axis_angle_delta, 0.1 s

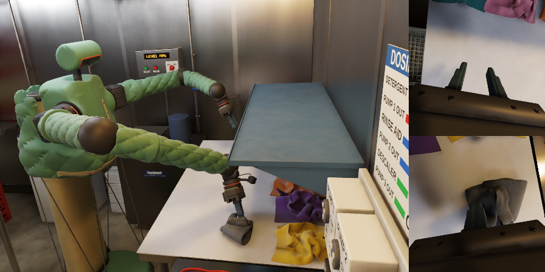R 888 -299 921, 31 -39 -87, -5 -92 39, 0. L 733 360 1069, 42 -1 -91, 0 -100 0, 40. Base. Camera 1104 -1336 1646, -29 89 -34, 96 28 -8

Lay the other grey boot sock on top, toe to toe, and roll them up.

right position: -0.1 -0.1 0.0; rotation: -0.95 -0.07 -0.29 7.4; gripper: 1.5
left position: 0.0 -0.1 0.0
base: 0.0 0.0 0.0
